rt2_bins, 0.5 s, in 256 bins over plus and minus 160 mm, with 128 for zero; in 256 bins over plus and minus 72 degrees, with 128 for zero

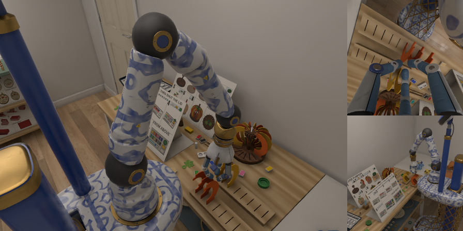R 338 -67 152, -14 0 -99, 0 100 0, 14, tips 0 -15 146, 13 7 146, -13 7 146. Base. Camera -58 -426 821, 44 67 -60, 80 -59 -6

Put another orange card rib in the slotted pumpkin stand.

0 127 129 102 129 128 128 221 128 126 128 130 130 128 126 129 128 128 128 128
